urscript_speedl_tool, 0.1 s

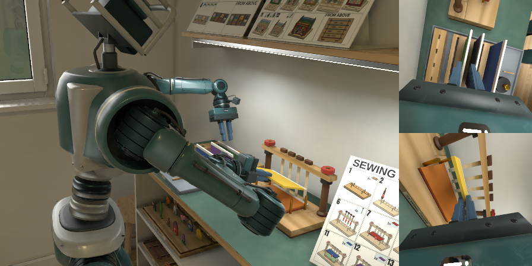R 228 491 1117, 84 31 45, 27 -95 14, 5. L 123 471 1449, 18 90 -40, -89 -3 -46, 19. Base. Camera 615, 1 30 95, 100 -2 0

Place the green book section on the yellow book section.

speedl(in_tool([-0.002, -0.006, 0.006, 0.09, -0.04, 0.00]), a=5) # right
rq_move(255) # right
speedl(in_tool([-0.018, -0.001, 0.004, 0.03, -0.02, 0.04]), a=5) # left
rq_move(210) # left
set_base([0.000, 0.000, 0.00])
